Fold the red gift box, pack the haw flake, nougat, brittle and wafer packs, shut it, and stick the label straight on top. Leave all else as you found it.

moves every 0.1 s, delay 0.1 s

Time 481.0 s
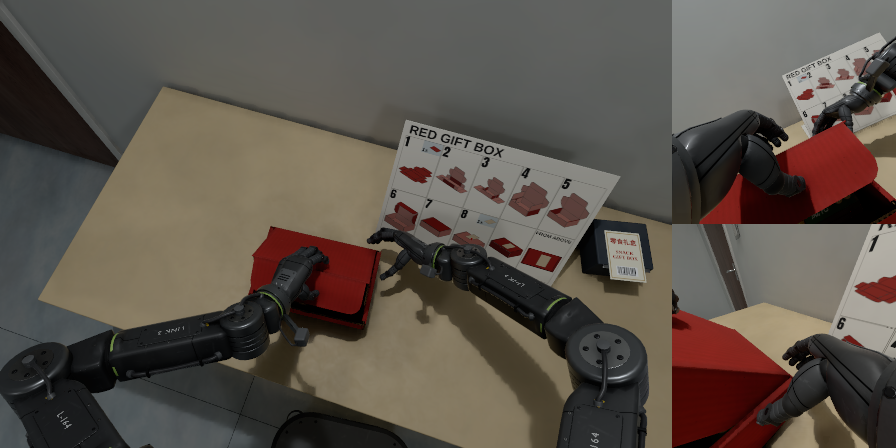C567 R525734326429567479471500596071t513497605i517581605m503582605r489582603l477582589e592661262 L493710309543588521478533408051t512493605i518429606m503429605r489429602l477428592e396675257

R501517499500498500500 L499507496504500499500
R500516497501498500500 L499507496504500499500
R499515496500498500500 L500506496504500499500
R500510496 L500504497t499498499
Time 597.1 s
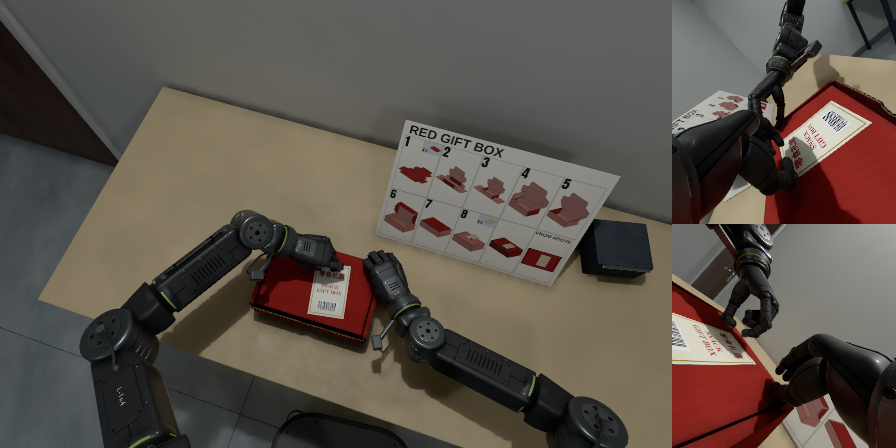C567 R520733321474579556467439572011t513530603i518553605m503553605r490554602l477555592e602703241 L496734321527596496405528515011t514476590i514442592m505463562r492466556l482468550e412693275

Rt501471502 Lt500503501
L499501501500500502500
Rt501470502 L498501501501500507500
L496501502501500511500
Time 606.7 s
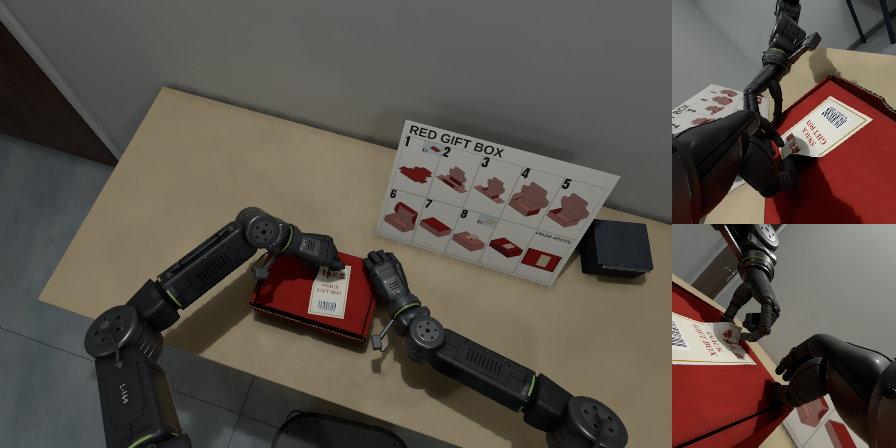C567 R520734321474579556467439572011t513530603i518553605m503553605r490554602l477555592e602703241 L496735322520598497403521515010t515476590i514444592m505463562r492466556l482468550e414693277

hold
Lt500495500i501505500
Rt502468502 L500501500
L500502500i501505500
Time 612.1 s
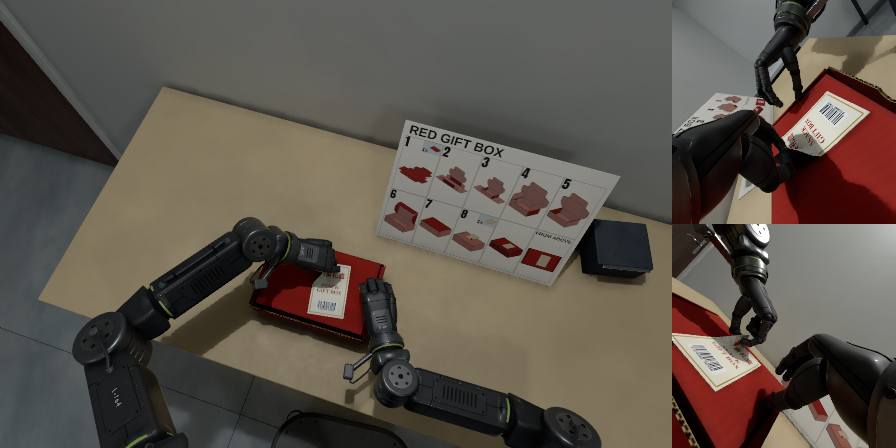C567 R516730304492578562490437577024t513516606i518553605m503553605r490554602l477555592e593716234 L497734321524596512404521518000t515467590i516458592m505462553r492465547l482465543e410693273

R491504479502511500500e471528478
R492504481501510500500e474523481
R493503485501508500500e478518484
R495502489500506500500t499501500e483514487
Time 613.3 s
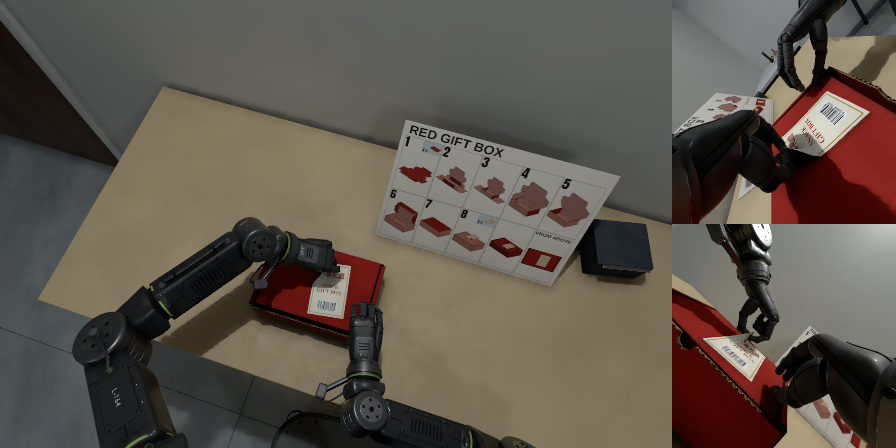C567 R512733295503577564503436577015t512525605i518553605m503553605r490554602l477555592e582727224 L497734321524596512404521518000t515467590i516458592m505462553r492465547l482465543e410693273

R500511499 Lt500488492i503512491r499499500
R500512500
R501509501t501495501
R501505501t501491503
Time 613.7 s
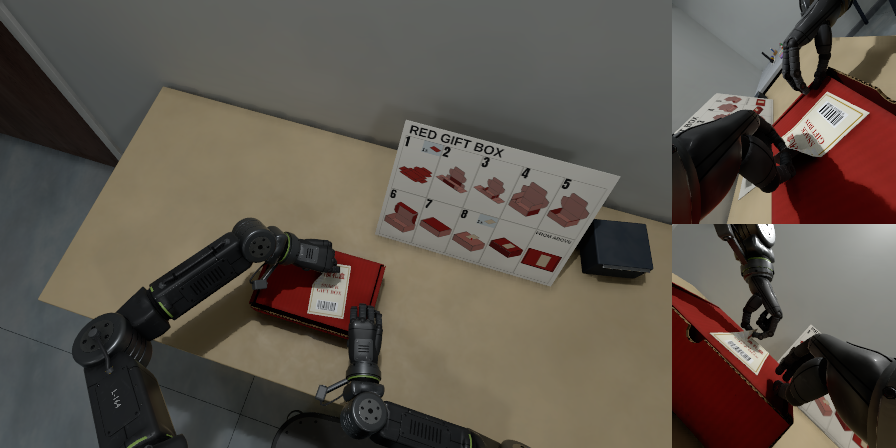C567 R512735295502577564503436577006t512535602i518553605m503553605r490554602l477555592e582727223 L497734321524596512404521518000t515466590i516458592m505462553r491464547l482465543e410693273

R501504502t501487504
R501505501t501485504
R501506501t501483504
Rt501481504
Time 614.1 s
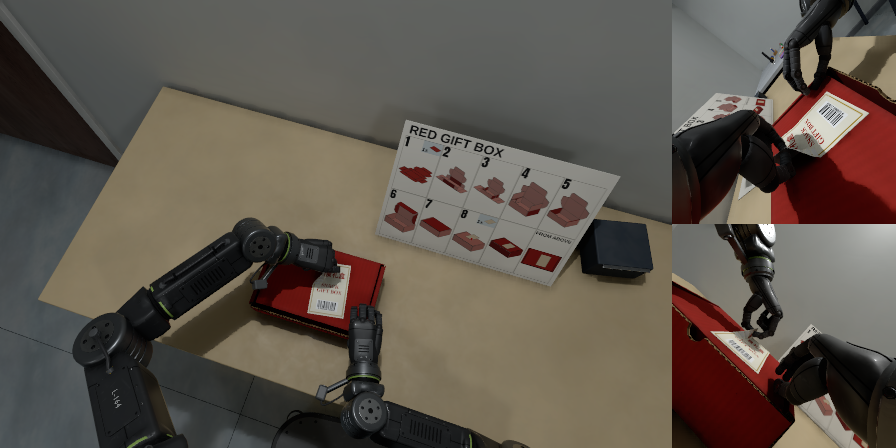C567 R512735295502577564503436577005t513535602i518553605m503553605r490554602l477555592e582727223 L497734321524596512404521518000t515466590i516458592m505462553r491464547l482465543e410693273

Rt501479505
R501506502t501476505
R500507502t501474505
Rt501472504
R500507501t501470504
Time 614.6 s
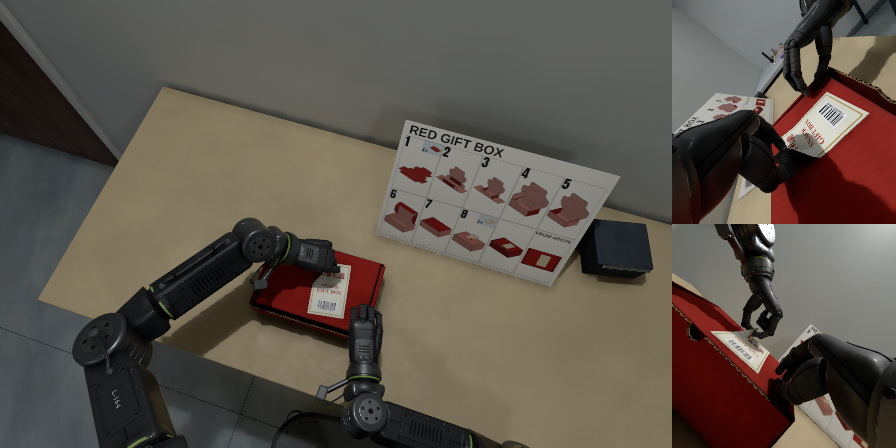C567 R512735295502577564503436577005t513535602i518553605m503553605r490554602l477555592e582727223 L497734321523596512404521518000t515466590i516458592m505462553r491464547l482465543e410694273

Rt502468504
Rt502467504
R501507501t502465504
Rt502463503
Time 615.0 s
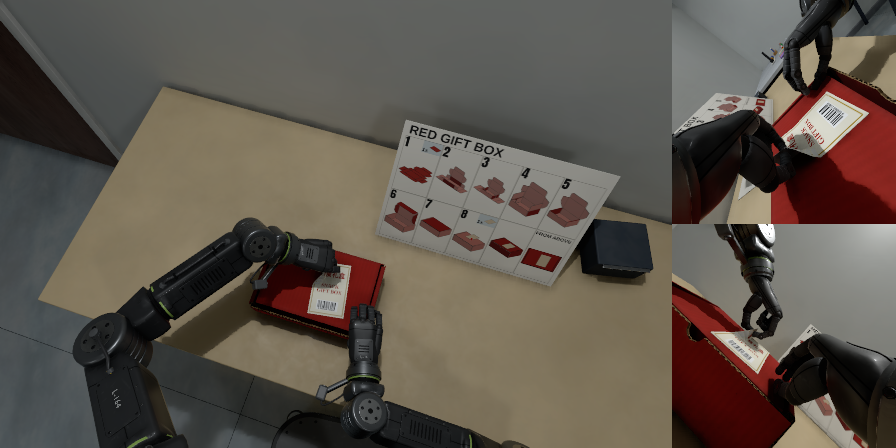C567 R512735295502577564503436577006t513534602i518553605m503553605r490554602l477555592e582727223 L497734321523596512404521518000t515466590i516458592m505462553r491464547l482465543e410694273

Rt502461503
Rt502460502
Rt502460502
R500508500 L501497499503500500500
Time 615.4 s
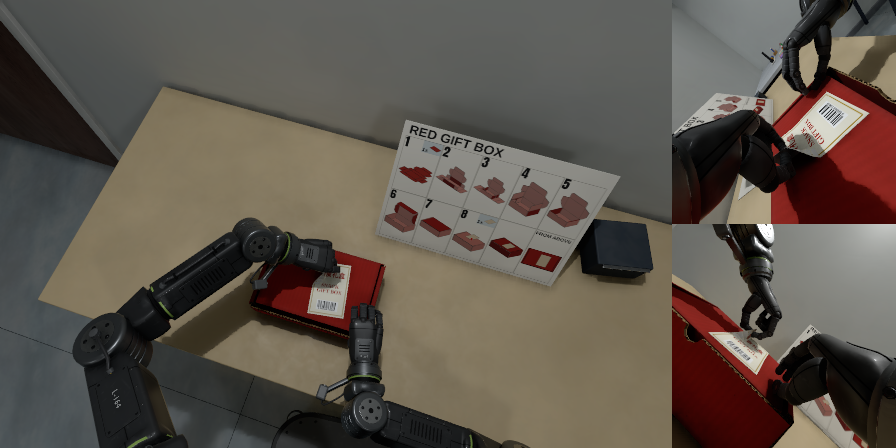C567 R513735295502577564503436576008t513533602i518553605m503553605r490554602l477555592e582727223 L497734321523596512404521518000t515466590i516458592m505462553r491464547l482465543e410694273

R500507500t502460502 L501495498505500499500
L501493497506500499500
R500506500 L500493496506500499500
L500493496506500499500
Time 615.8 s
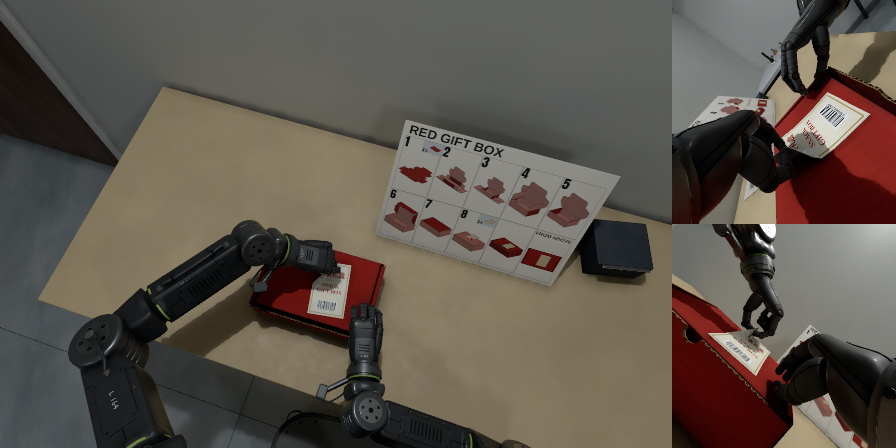C567 R512734295502577564503436576009t513531603i518553605m503553605r490554602l477555592e582727223 L497733321524595518404521519000t515466590i516458592m505462553r491464547l482465543e408693272

Rt503461501 L500494495505500499500
R500507499 L500494495505500499500
Rt503462501 L499494495505500499500
R500506499t503463501 L500494495505500499500
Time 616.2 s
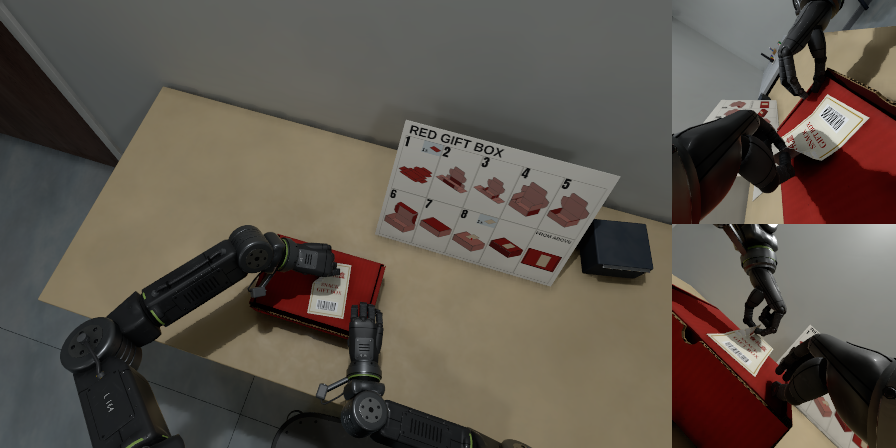C567 R513734295502577564503436576010t513530603i518553605m503553605r490554602l477555592e582727224 L497730320525594524404521520000t514466590i516458592m505462553r491464547l482465543e406692271

L500494494504501499500
L500494494504501499500
Rt503465501 L499494494505500499500
R500506499 L500494494505500500500
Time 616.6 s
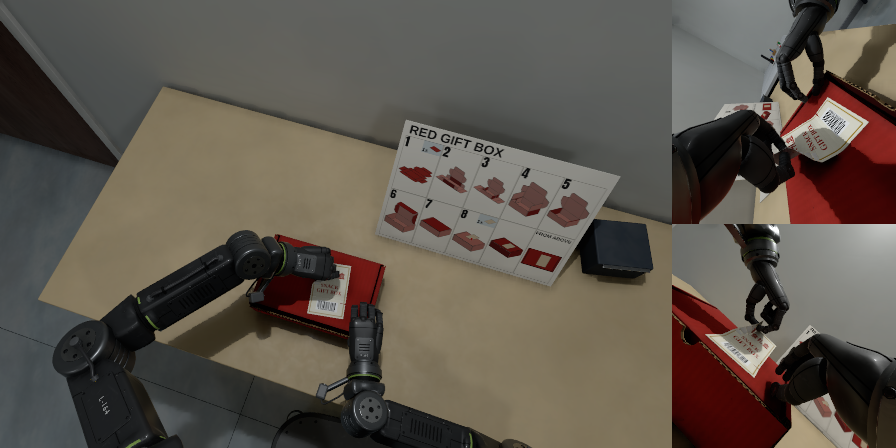C567 R513734295502577564503436577011t513529604i518553605m503553605r490554602l477555592e582727224 L497728318526592529405521522000t514466590i516458592m505462553r491464547l482465543e404691269

Rt503466501 L500495494506500500500
Rt503467501 L499495494505500499500
L499495494506500499500
Rt503468501 L499495494505500499500
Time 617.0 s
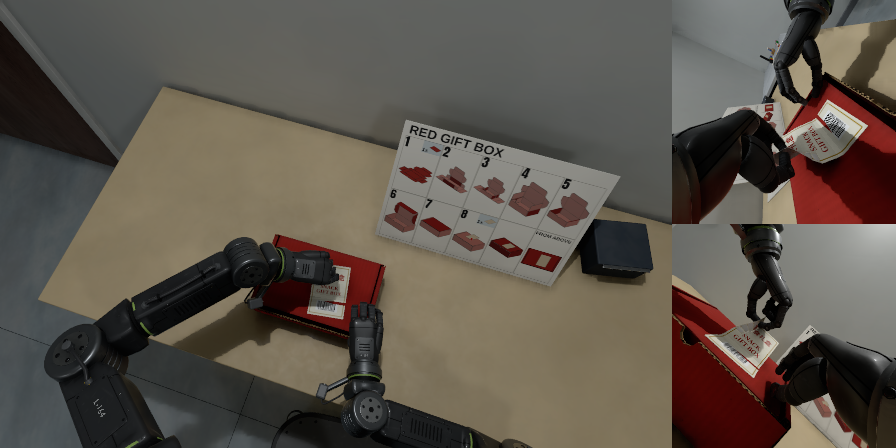C567 R513734295502577564503436577012t514529604i518553605m503553605r490554602l477555592e582727224 L496726316527590535405520523000t514466590i516458592m505462553r491464547l482465543e401690268

Rt502469501 L500496496
L500496498
Rt502470501 L501496500
L501495501
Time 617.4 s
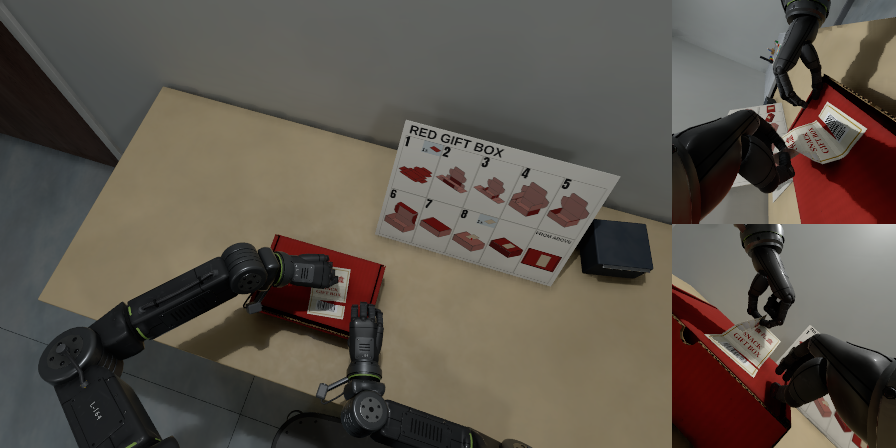C567 R513734296502577564503436577012t514529603i518553605m503553605r490554602l477555592e582727224 L496725315527589537405519523000t514466590i516458592m505462553r491464547l482465543e400690267

L501495502
Rt501470502 L501495502
Rt501470502 L501497501
L500497501
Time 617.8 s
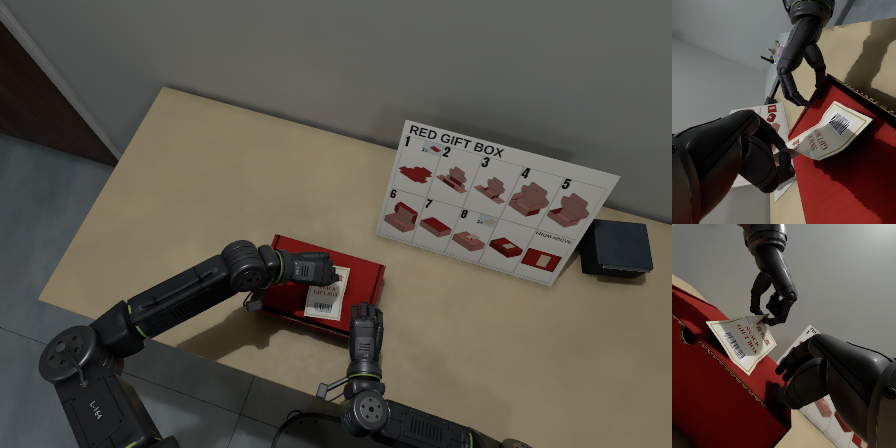C567 R513734296502577564503436577012t514528603i518553605m503553605r490554602l477555592e582727224 L496724316527589537405520523000t514466590i516458592m505462553r491464547l482465543e401689267

Rt501469502 L500496501
R500507499 L500496501
L500497501
L501497502
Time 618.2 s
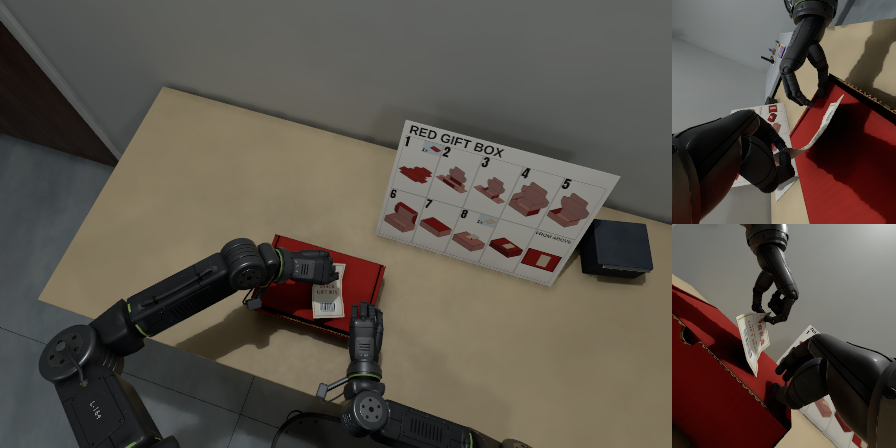C567 R513734296502577564503436577012t514528603i518553605m503553605r490554602l477555592e582727224 L496723317527589537405519523000t514466590i516458592m505462553r491464547l482465543e401689268

Rt500469502 L501497502
hold
L500498500
hold
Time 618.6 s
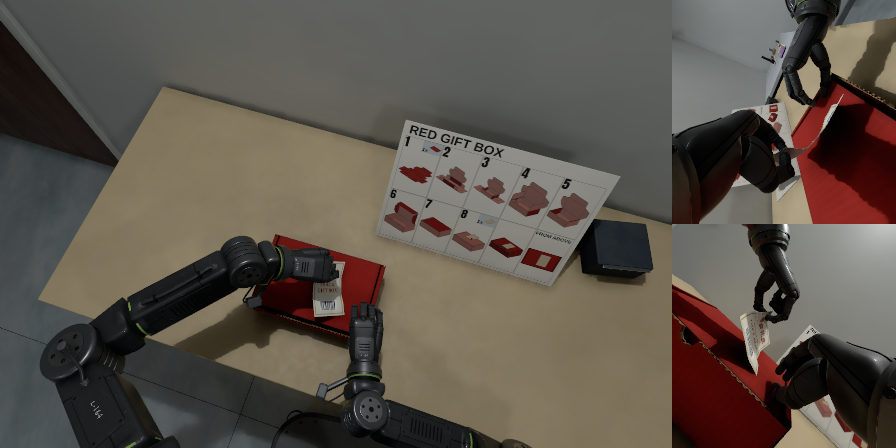C567 R513734296502577564503436577012t514528603i518553605m503553605r490554602l477555592e582727224 L496722317527589537405519523000t514466590i516458592m505462553r491464547l482465543e401689268

Rt500470502 L500499500
hold
hold
Rt500471503
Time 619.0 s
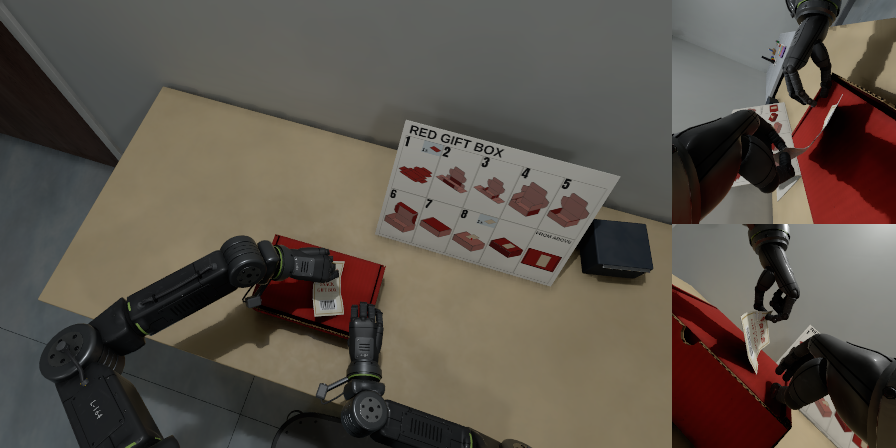C567 R512734296502577564503436577012t514528602i518553605m503553605r490554602l477555592e582727224 L496722317527589537405520523000t514466590i516458592m505462553r491464547l482465543e401689268

hold
R500507499t500472503
R500507499t499472502 L501499499
Rt499471502
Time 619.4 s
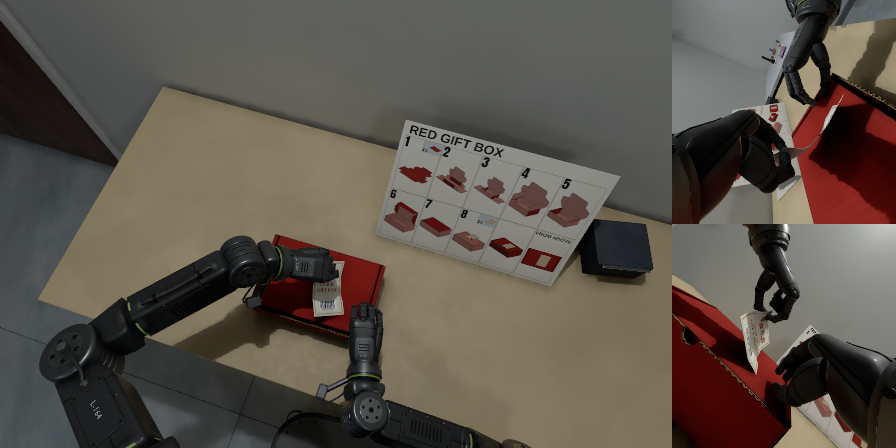C567 R512734295502577564503436577011t513529603i518553605m503553605r490554602l477555592e582727224 L496722317527589537405520523000t514466590i516458592m505462553r491464547l482465543e401689268

hold
Rt499470502
hold
hold
Rt499469501
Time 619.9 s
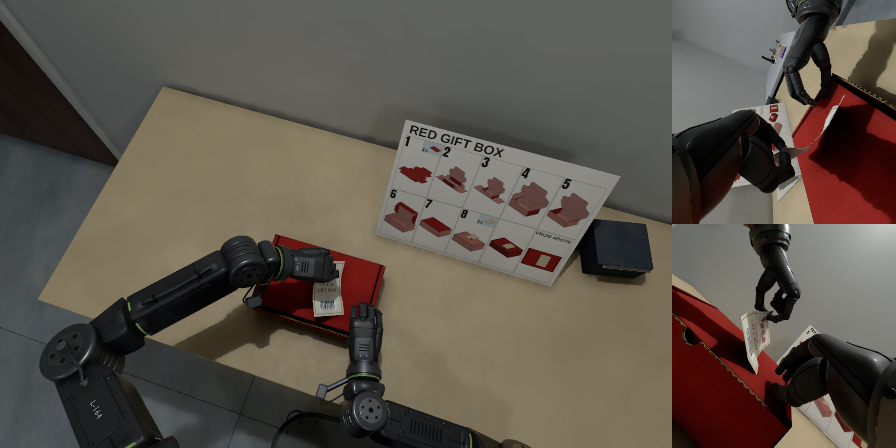C567 R512734295502577564503436577011t513529603i518553605m503553605r490554602l477555592e582727224 L497722317527589537405520523000t514466590i516458592m505462553r491464547l482465543e401689268

L501502501498501500500
Rt498468501 L501503502497501501500
L501504503495501501500
L501505504494501501500
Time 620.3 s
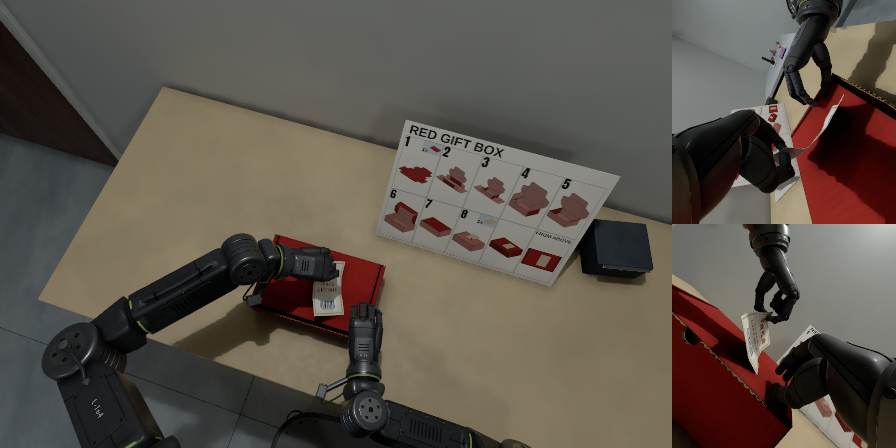C567 R512734295502577564503436577012t513529603i518553605m503553605r490554602l477555592e582727224 L497723318527590535405520524000t514466590i516458592m505462553r491464547l482465543e402689269

L501505504493502501500
Rt498469502 L501505504493502501500
L501505504493502501500
L501505504494501501500
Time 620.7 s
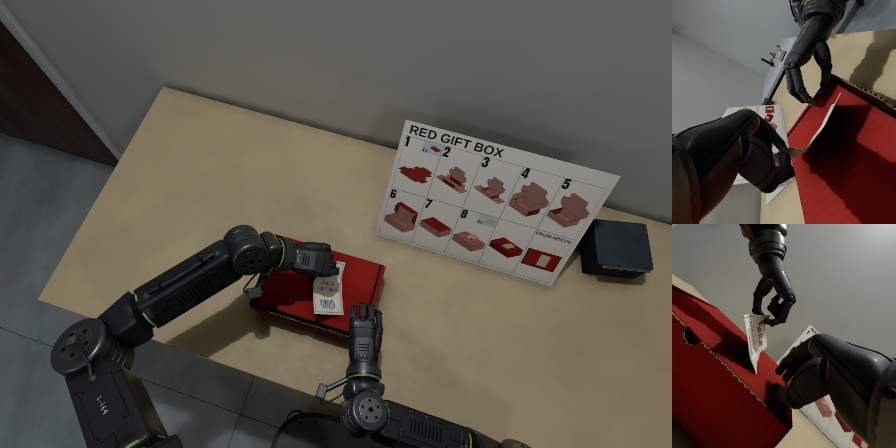C567 R512734295502577564503436577012t513529603i518553605m503553605r490554602l477555592e582727224 L497725319527593526405521524000t514466590i516458592m505462553r491464547l482465543e405690271

L501505504494501501500
Rt498470502 L501506505494501501500
L501506504493502501500
L501506504494502501500t503488493
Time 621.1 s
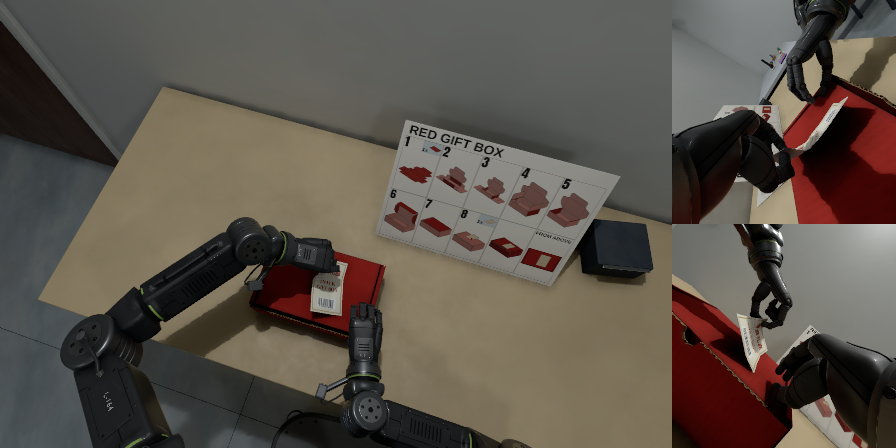C567 R512734295502577564503436577011t513529603i518553605m503553605r490554602l477555592e582727224 L497727321526595519405522524000t514466590i516458592m505462553r491464547l482465543e408691273

L501506503494502501500
L501506503494501501500
L501507503494501502500
Rt498471502 L501506503495501502500
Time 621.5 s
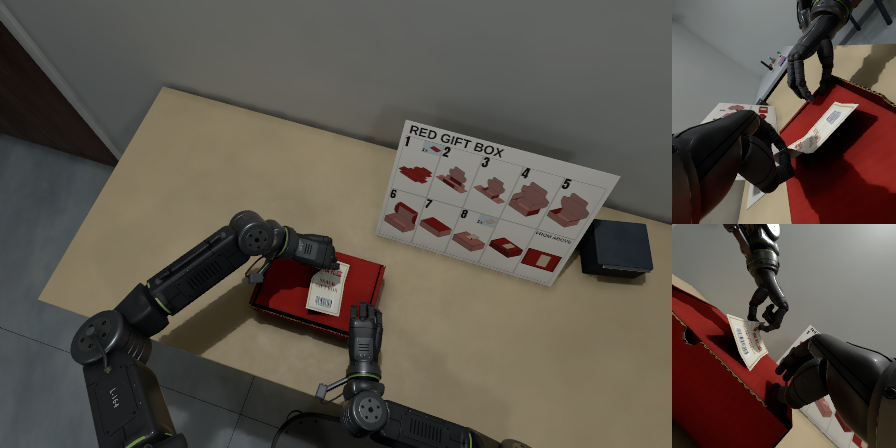C567 R512734295502577564503436577011t513529603i518553605m503553605r490554602l477555592e582727224 L497729322526596511406522524000t514466590i516458592m505462553r491464547l482465543e411692275

L501506503495501502500
L501506503495501501500
Rt499471502 L502506503495501501500
L501507502495501501500
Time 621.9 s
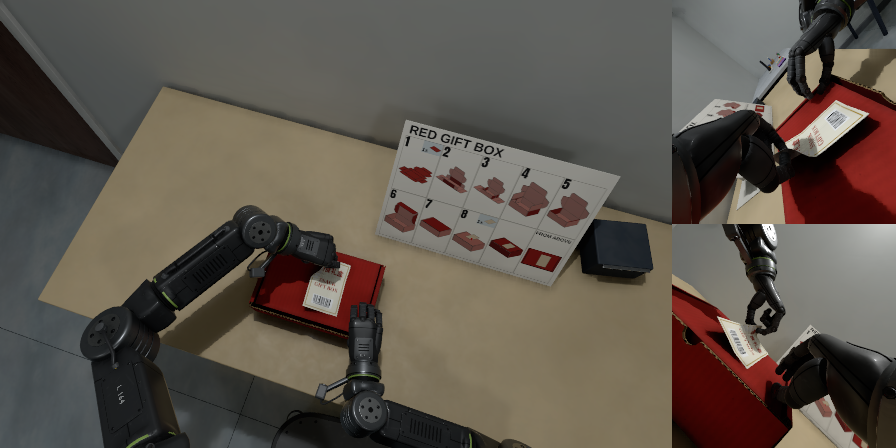C567 R512734295502577564503436577011t513529603i518553605m503553605r490554602l477555592e582727224 L497732323524597505406523524000t514466590i516458592m505462553r491464547l482465543e414693276

L501507502495501502500
Rt499472503 L501506501495501502500
L501504501
L501503501498501501500
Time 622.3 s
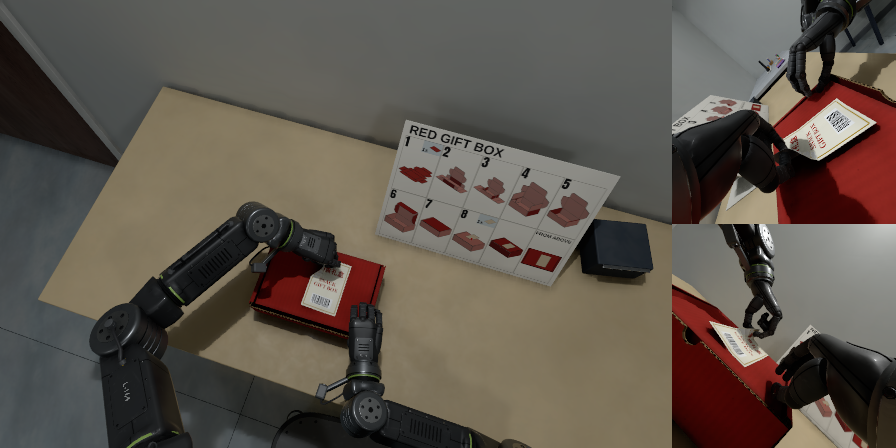C567 R512734295502577564503436577011t513529603i518553605m503553605r490554602l477555592e582727224 L497734323523597499405522524000t514466590i516458592m505462553r491464547l482465543e416694278

hold
L501500500
hold
hold
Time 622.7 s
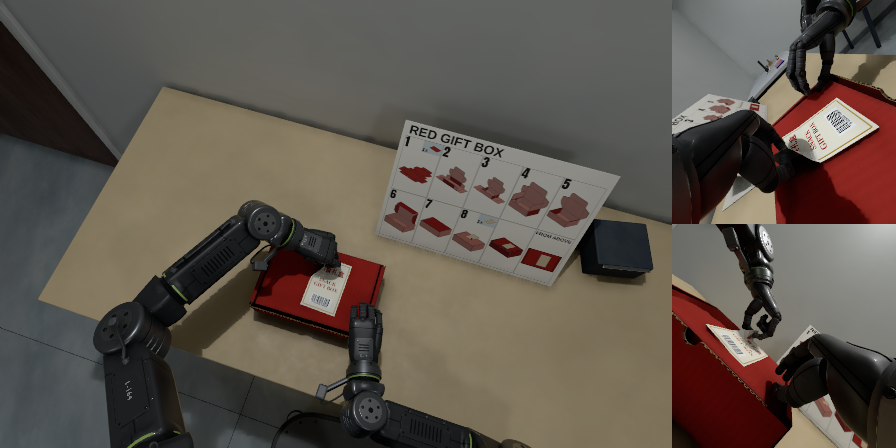C567 R512734295502577564503436577011t513529603i518553605m503553605r490554602l477555592e582727224 L497734323522597498406522524000t514466590i516458592m505462553r491464547l482465543e417694278

hold
hold
Rt498471502 L501500500500499500500
L501501499
Rt498470502
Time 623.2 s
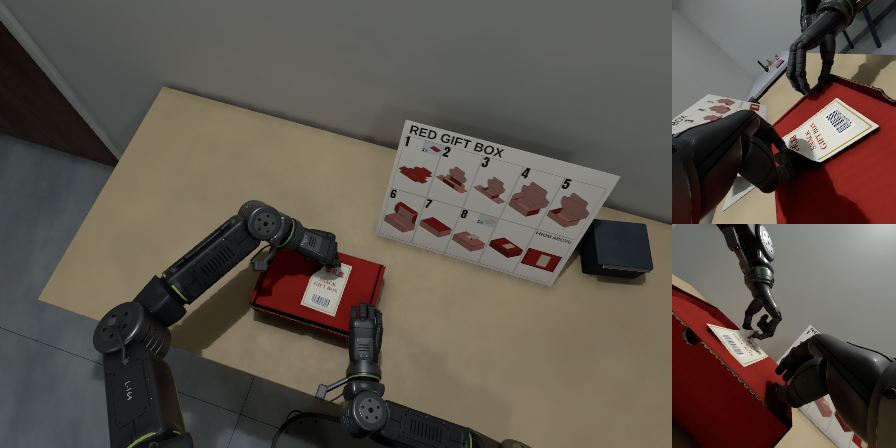C567 R512734295502577564503436577011t513529603i518553605m503553605r490554602l477555592e582727224 L498734323522597498405522524000t514466590i516458592m505462553r491464547l482465543e417694278

L501502499500498500500
hold
L501502499500498500500
L501502499500498500500
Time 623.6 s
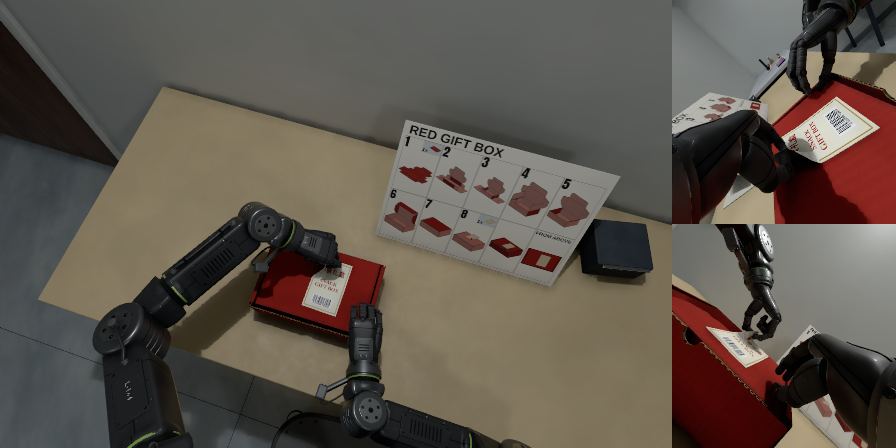C567 R512734295502577564503436577011t513529603i518553605m503553605r490554602l477555592e582727224 L498735323522597499405522522000t514466590i516458592m505462553r491464547l482465543e417694278

L501502499500498500500
Rt498469502 L501502499
L501502499500499500500
hold
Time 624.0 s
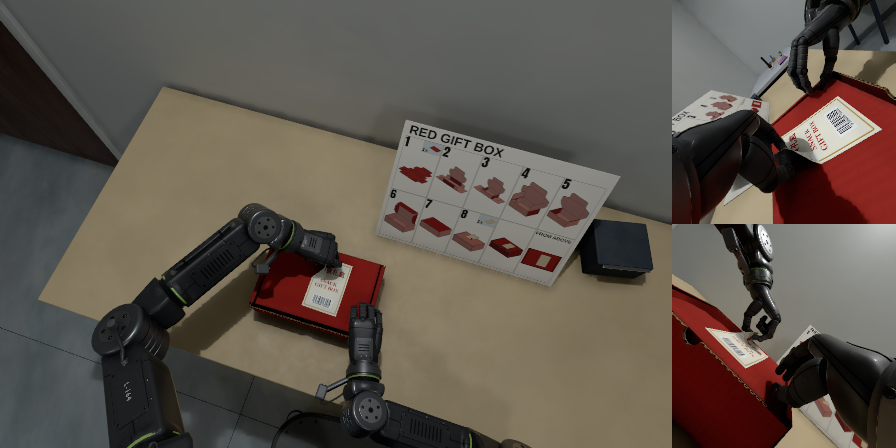C567 R512734295502577564503436577011t513529603i518553605m503553605r490554602l477555592e582727224 L498735323522597499405522520000t514466590i516458592m505462553r491464547l482465543e416694277

L500499499500500500500
Rt498469501
Rt498468501
hold
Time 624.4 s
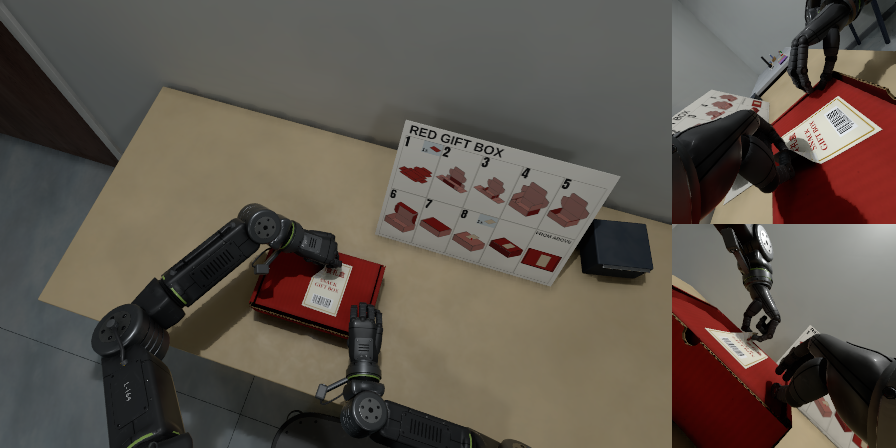C567 R512734295502577564503436577012t513529603i518553605m503553605r490554602l477555592e582727224 L498735323522597499405522520000t514466590i516458592m505462553r491464547l482465543e416695277

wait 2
R501500499500500500500 L501500499
R500499500500500499500e496503495
R498495501e492505494
R494494501e487507494
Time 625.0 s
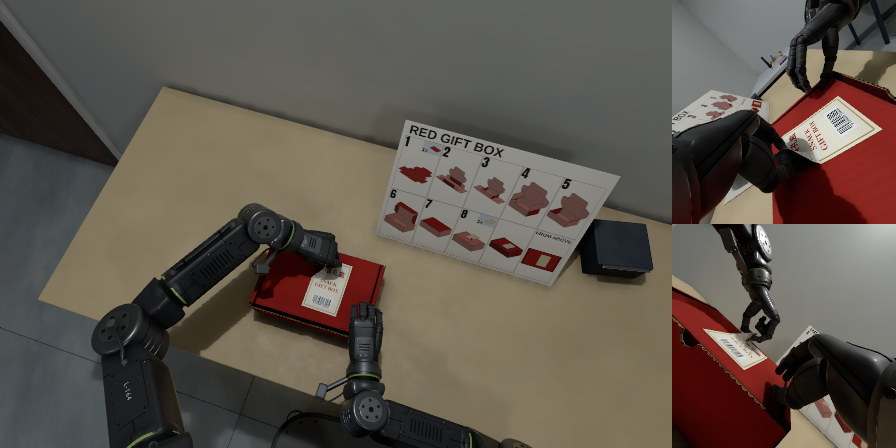C567 R512733296502577564503436577016t513524604i518553605m503553605r490554602l477555592e581728223 L498735323522597499405522520000t514466590i516458592m505462553r491464547l482465543e416694277

R489494503t499475501e481508495
R485497506t500481500e476509494
R483500508t502486500e472510492
R482502509t506492500e470510491
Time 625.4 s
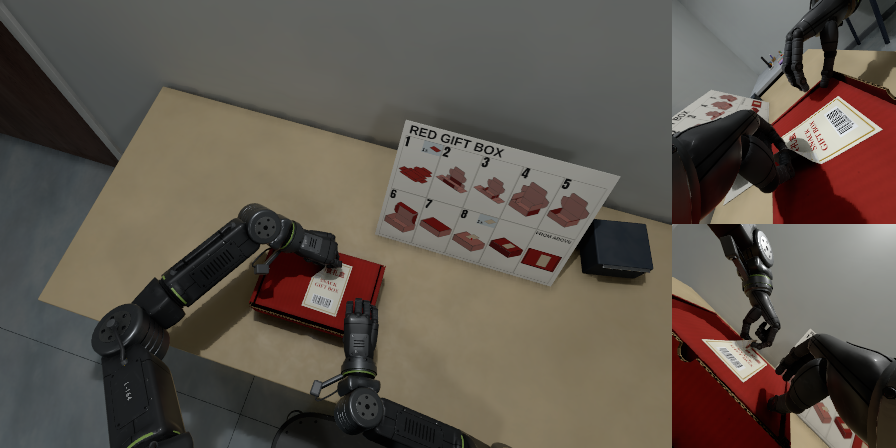C567 R509730297503577564503436577029t506511605i518553605m503553605r490554602l477555592e573731221 L498735323522597499405522520000t514466590i516458592m505462553r491464547l482465543e416694277

R482503510t508496501e470509490
R482504510t510500501e470507491
R482503510t510502501e474504496
R482503510t509504501
